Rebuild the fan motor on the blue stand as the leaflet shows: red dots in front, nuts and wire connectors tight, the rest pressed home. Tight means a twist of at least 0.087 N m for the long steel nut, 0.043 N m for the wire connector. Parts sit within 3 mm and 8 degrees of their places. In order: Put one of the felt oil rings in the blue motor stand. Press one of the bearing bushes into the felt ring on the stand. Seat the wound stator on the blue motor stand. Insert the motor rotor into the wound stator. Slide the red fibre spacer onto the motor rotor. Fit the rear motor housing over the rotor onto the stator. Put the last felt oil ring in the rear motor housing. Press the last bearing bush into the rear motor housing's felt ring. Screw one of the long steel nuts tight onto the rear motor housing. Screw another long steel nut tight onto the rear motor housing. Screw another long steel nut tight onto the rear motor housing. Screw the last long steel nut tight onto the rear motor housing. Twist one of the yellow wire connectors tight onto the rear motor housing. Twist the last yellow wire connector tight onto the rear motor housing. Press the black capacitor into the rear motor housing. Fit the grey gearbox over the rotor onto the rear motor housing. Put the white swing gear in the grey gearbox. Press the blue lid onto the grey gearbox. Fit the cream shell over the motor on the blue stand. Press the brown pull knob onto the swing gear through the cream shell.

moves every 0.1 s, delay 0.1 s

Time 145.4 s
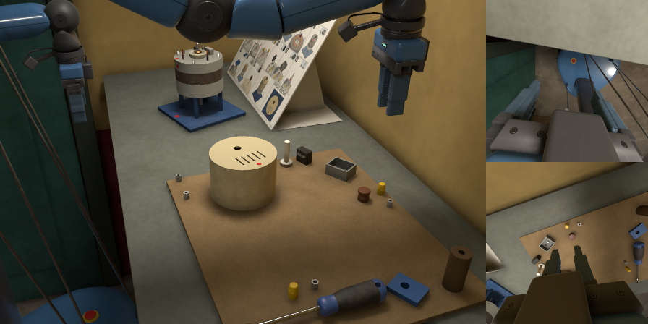C531 R562590445501600501517500401027e482541432 L396625524500600500528500404094e318562506

R506509480499503500500
R502505492499502500500
hold
hold
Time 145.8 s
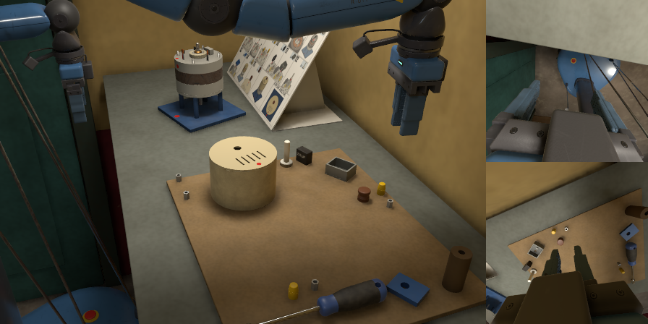C531 R565593437500600500512500401027e486536427 L396625524500600500528500404094e318562506

hold
hold
hold
R500500499
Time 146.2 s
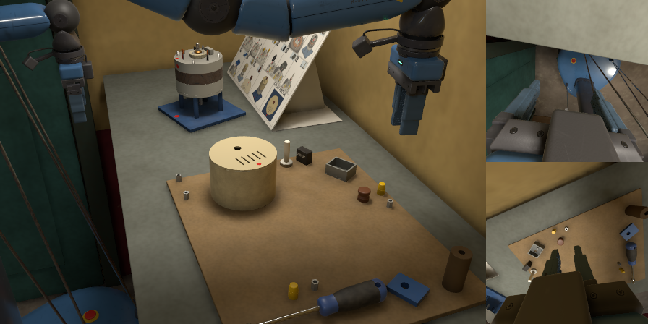C531 R565593437500600500512500401027e486536427 L396625524500600500528500404094e318562506

hold
R500499499
hold
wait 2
R500502500 L500501500
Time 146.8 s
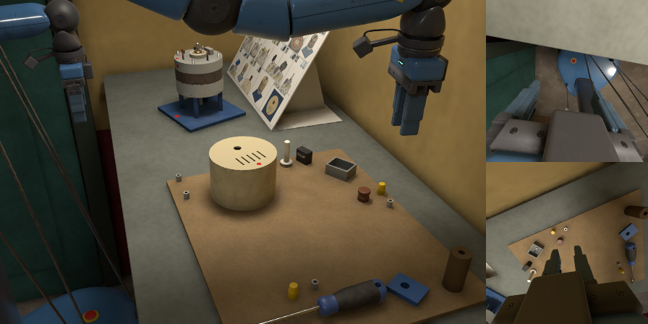C531 R565593437500600500512500401027e486536427 L396625524500600500528500404094e318562506

R500507500e499508500 L500506500e500506500
R500513500e499516500 L500513500e500514500
R500519500e499521500 L500519500e500520500
R500523500e500522500 L500524500e500521500
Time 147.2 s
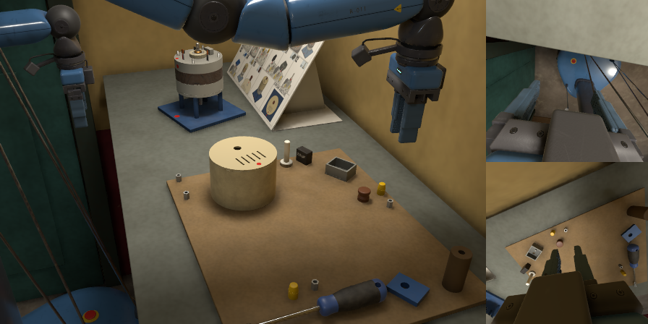C531 R565597437500600500512500401027e486539427 L396630524500600500528500404094e318565506

R500526500e499522500 L500527500e500521500
R500524500e499522500 L500523500e500521500
R500521500e500522500 L500521500e500521500
R500520500e500522500 L500520500e500521500
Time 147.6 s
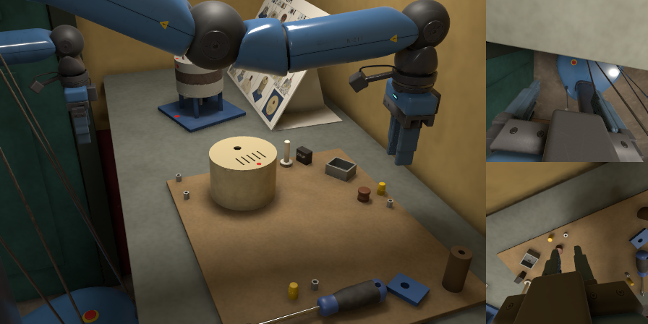C531 R565608437500600500512500401027e486549427 L396641524500600500528500404094e318575506

R500521500e500522500 L500521500e500521500
R500521500e500522500 L500521500e500521500
R500521500e500522500 L500521500e500521500
R500520500e500522500 L500520500e500521500
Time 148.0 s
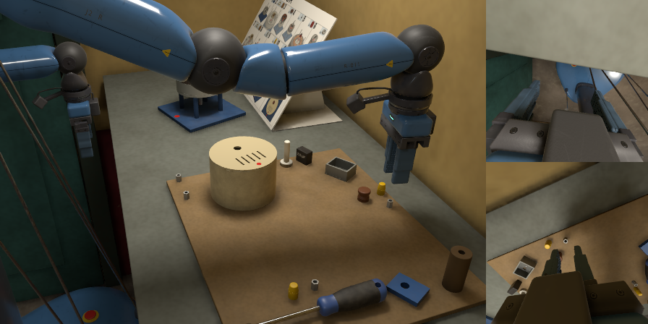C531 R565617437500600500512500401027e486559427 L396649524500600500528500404094e318585506

R500520500e500522500 L499520500e500521500
R500516500e500522500 L499517500e499521500
R500510500e500517500 L500510500e500516500
hold
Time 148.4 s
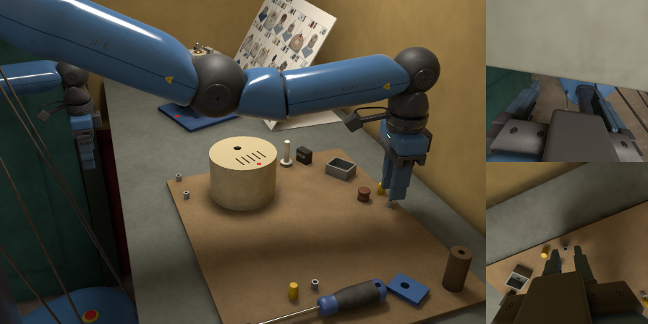C531 R565626437500600500512500401027e486568427 L396658524500600500528500404094e318594506

L500501500
hold
hold
hold
R499507502500498499500
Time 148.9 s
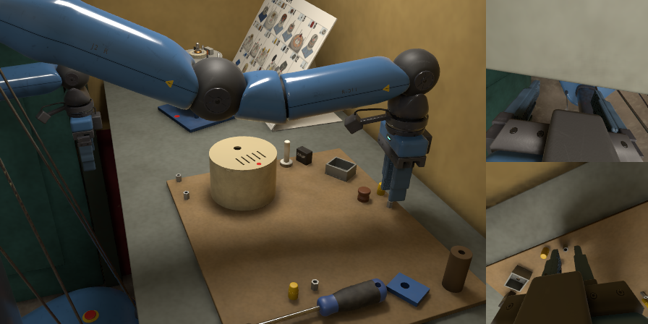C531 R565626437500600500512500401027e486570427 L396659524500600500528500404094e318596506

R499513503500497499500
R499513502
R500508500500500500473
R500505500
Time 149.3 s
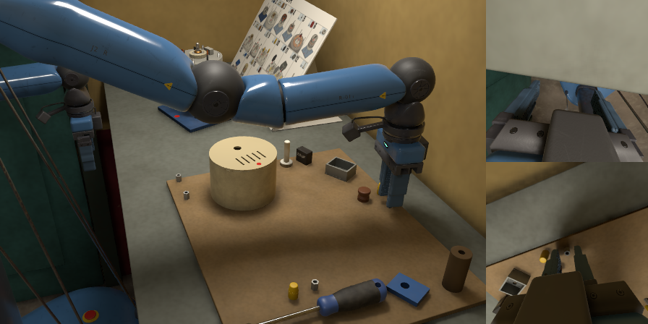C531 R565630437501600500515500401027e485571427 L396659524500600500528500404094e318596506

hold
R500500500
hold
hold
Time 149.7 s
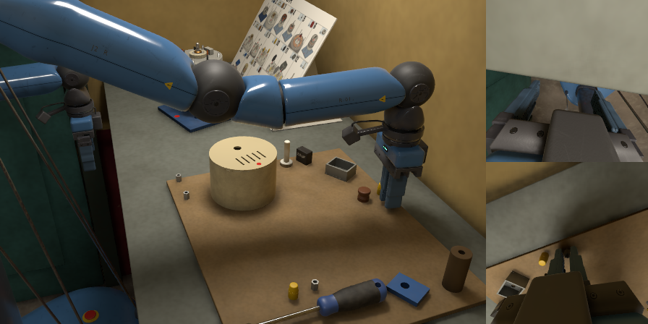C531 R565632437500600500515500401010e485571427 L396659524500600500528500404094e318596506

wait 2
R500499500 L500499500
R500495500e500495499 L500495500e500495500
R500490500e500488499 L500489500e500488500
R500484500e500483499 L500484500e500483500
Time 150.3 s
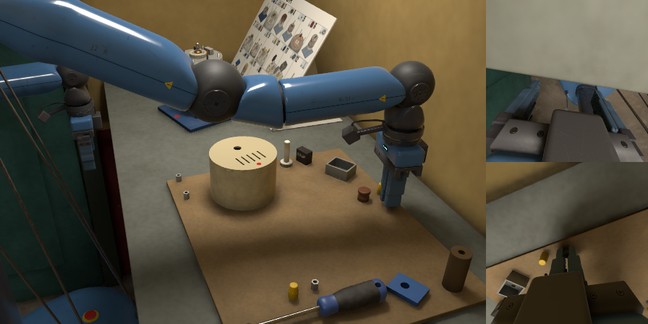C531 R565631437500600500515500401009e485570427 L396658524500600500528500404094e318595506

R500480500e500481499 L500481500e500481500
R500476500e500481499 L500476500e500480500
R500475500e500481499 L500475500e499480500
R499478500e500481499 L499478500e500480500
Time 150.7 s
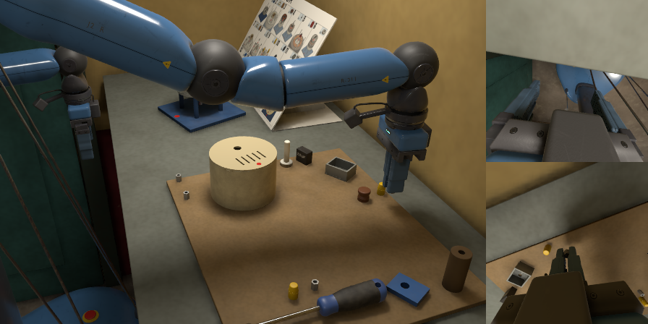C531 R565622437501600500515500401009e485562427 L396649524500600500528500404094e318587506

R499480500e500480499 L499480500e500480500
R500480500e500480499 L500480500e500480500
R500481500e500480499 L500482500e500480500
R500481500e500480499 L500481500e500480500
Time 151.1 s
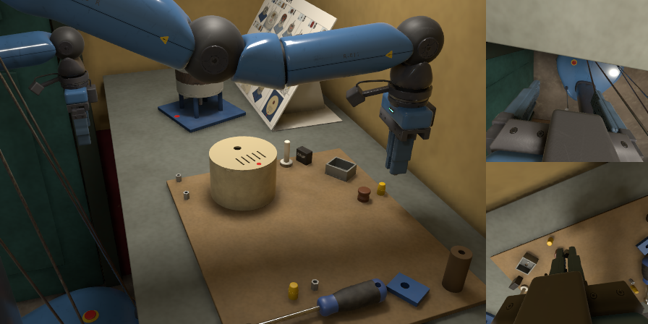C531 R565612437500600500515500401009e485553427 L396639524500600500528500404094e318578506

R500480500e500480499 L500479500e500480500
R500480500e500480499 L500480500e500480500
R500479500e500480499 L500480500e500480500
R500479500e500481499 L500480500e500480500
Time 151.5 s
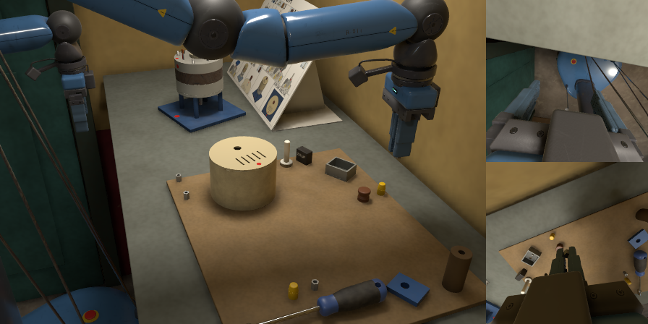C531 R565605437500600500515500401009e485544427 L396632524500600500528500404094e318569506

R500481500e500481499 L500481500e500480500
R499482500e500481499 L500481500e500480500
R500480500e500480499 L500480500e500480500
R500480500e500480499 L499481500e500480500
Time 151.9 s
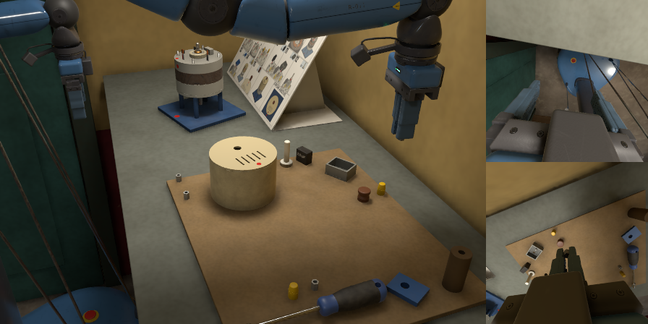C531 R565595437500600500515500401009e485536427 L396622524500600500528500404094e318560506

R500480500e500480499 L499480500e499480500
R499480500e500481499 L500480500e500480501
R500480500e500480499 L500480500e500480501
R500483500e500480499 L500483500e500480500
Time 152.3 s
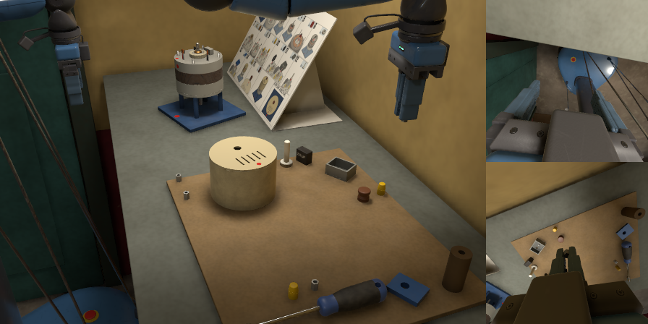C531 R565586437500600500515500401009e485527427 L396613524500600500528500404094e318551506

R500487500e500481499 L500487500e500481500
R500493500e500488499 L500493500e500488500
R500497500
hold
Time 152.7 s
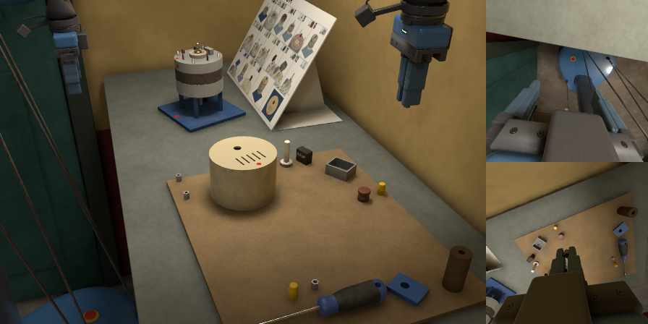C531 R565580437501600500515500401009e485519427 L396607524500600500528500404094e318544506

hold
hold
R496495505500495500500
R492490511500489500500
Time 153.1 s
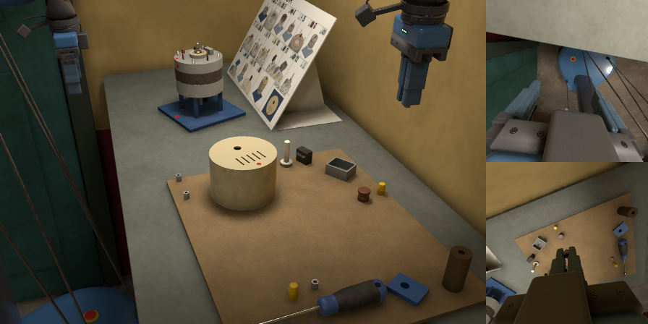C531 R565580437500600500515500401009e485519427 L396607524500600500528500404094e318544506

R486490521500480500500
R479493530500471500500
R475495535500466500500
R474496536500465501500
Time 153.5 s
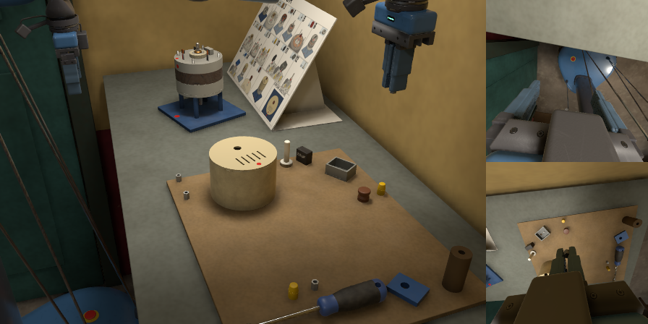C531 R559577446501600500543500410009e480526431 L396607524500600500528500404094e318544506

R473498536500464501500
R473499536500464500500
R474500537500464500500
R474502538500464500500
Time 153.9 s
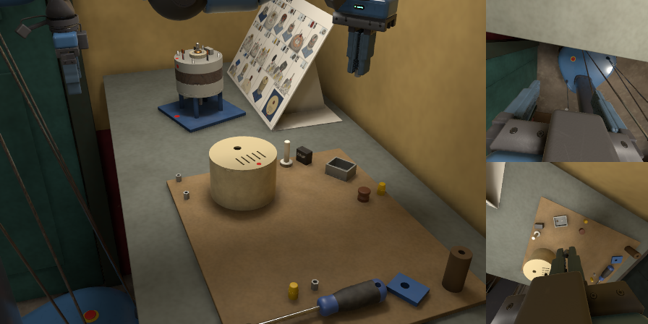C531 R547576462501600500584499446009e472534438 L396607524500600500528500404094e318544506

R473503538500464501500
R474502537500464500500
R473501536500464500500
R472501535500464500500
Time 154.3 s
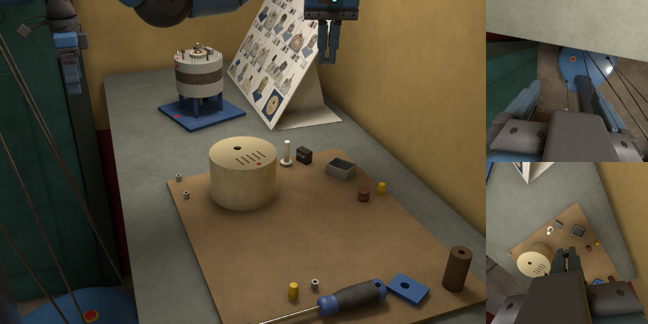C531 R535577479501600500600499499009e465539445 L396607524500600500528500404094e318544506

R472502535500464500500
R472503535500464500500
R472504535500464501500
R472504536500464501500
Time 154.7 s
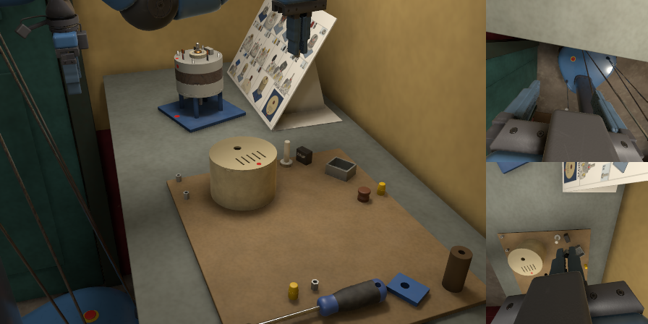C531 R522578494501600500585499552009e458541451 L396607524500600500528500404094e318544506

R472505536500464500500
R471506536500463500500
R471505535501464500500
R470504534501464500500
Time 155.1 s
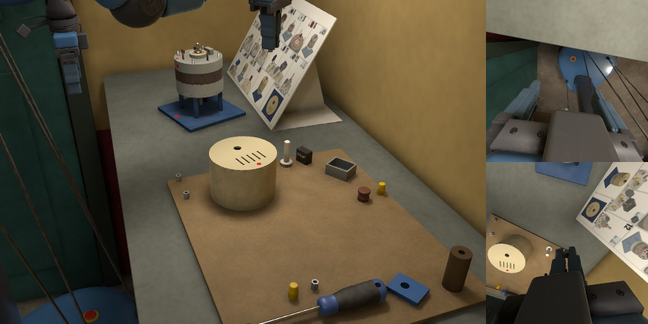C531 R509580510500600500544500590009e452542458 L396607524500600500528500404094e318544506

R470505534500464500500
R471505535500464500500
R471506536500464500500
R471507535500464500500
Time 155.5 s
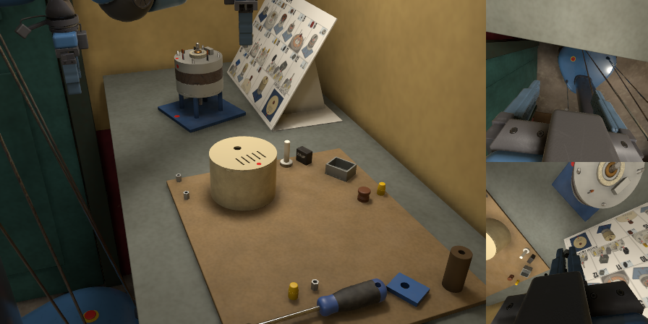C531 R496582526500600500489500599009e446541465 L396607524500600500528500404094e318544506

R473508533501466500500
R475510529501469500500
R481510521501477500500
R488508513500486500500
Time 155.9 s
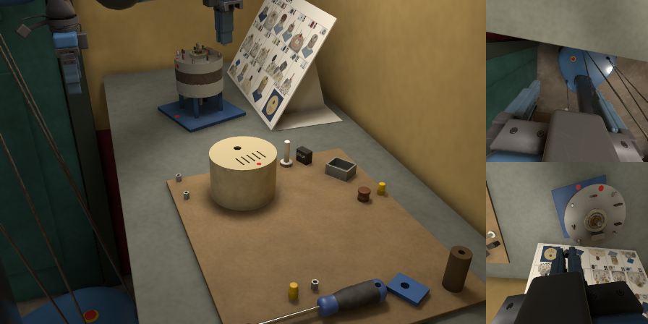C531 R484587540500600500441500581009e441538473 L396607525500600500528500404094e318544506

R495505505500493500500
hold
R500500500
hold
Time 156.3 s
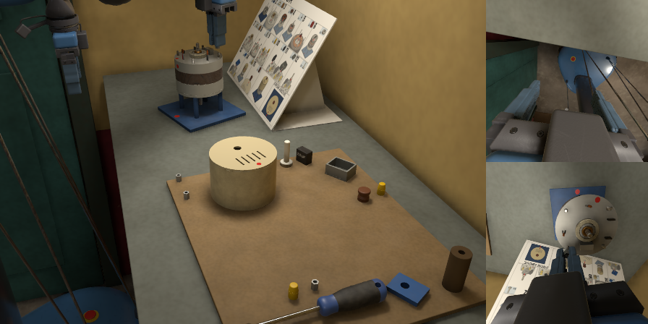C531 R480589543500600500430500572009e440537474 L396607524500600500528500404094e318544506

hold
R501501501
R501503502
R501504502
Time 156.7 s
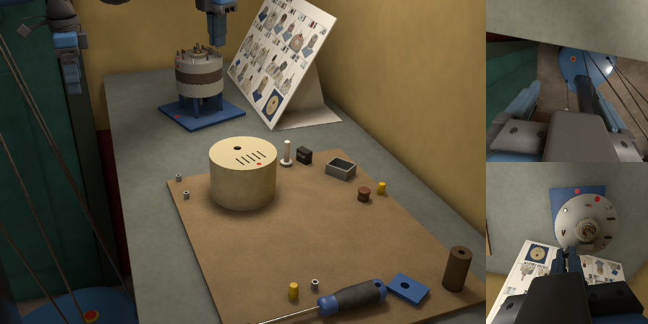C531 R480589544500600500430500572009e440536475 L396607524500600500528500404094e318544506

R501505501
R500505501
R500505500
R500505500
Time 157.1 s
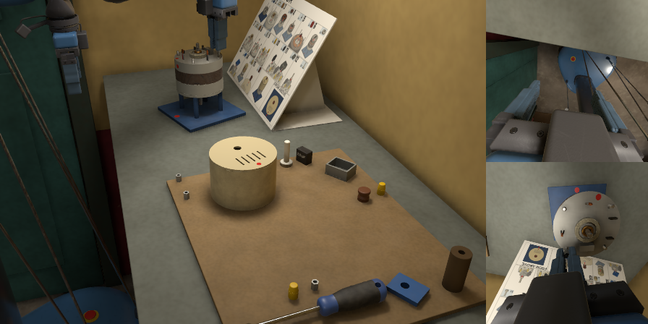C531 R481592544500600500431500572009e440536475 L396607524500600500528500404094e318544506

R500505500
R500505500
R500503500
hold
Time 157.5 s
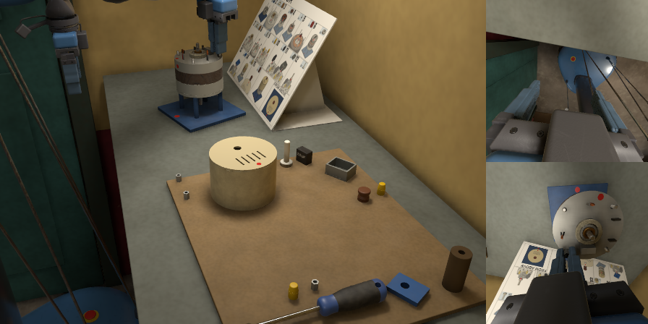C531 R481594544500600500431500572009e440536475 L396607524500600500528500404094e318544506

hold
R499501501500523501500
R499501501500546501500
R499501501500553500500
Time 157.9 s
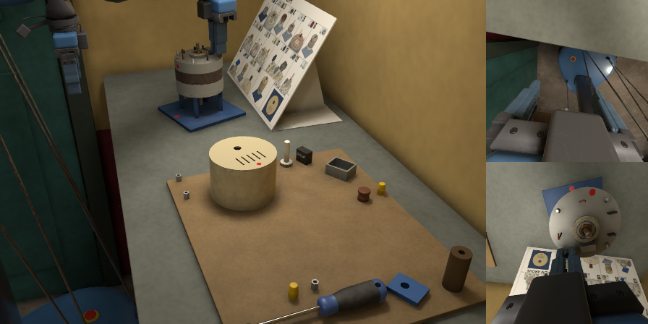C531 R481594544500600500442500581009e441536475 L396607524500600500528500404094e318544506

R499501501500553500500
R499501501500554500500
R499501501500554500500
R499501501501554500500
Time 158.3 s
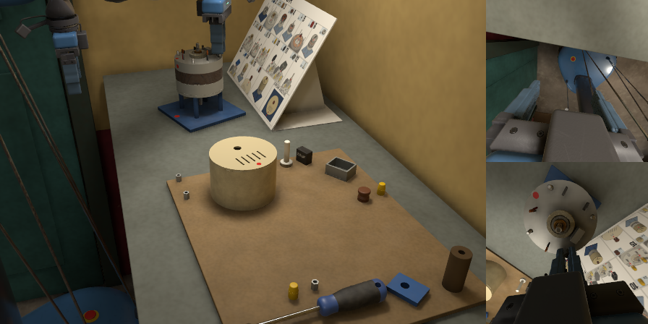C531 R481594544500600500529500596009e440536475 L396607524500600500528500404094e318544506

R499501501501554500500
R499501501500554501500
R499501501500554501500
R500501501500554500500
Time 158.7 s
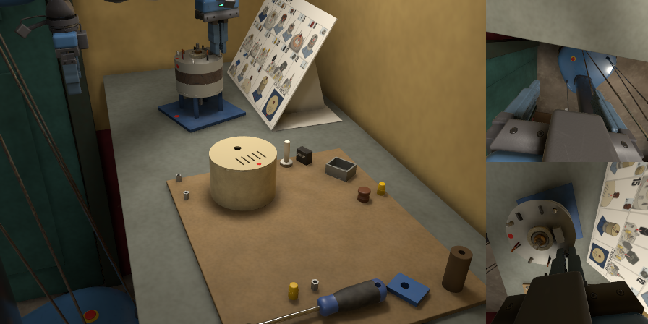C531 R481594544500600500585500553009e440536475 L396607524500600500528500404094e318544506

R500501501500554500500
R500501501501554500500
R499501501501555500500
R499501501500555500500
